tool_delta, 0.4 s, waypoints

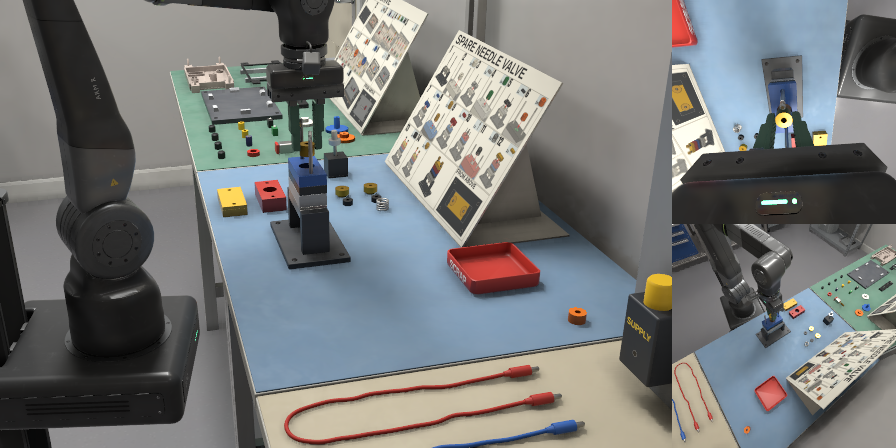R -51 420 1246, 0 100 0, -97 0 -24, 23. Base. Camera 598, -1 41 91, 100 1 0

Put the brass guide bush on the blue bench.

R496497449500500500495 B500500500
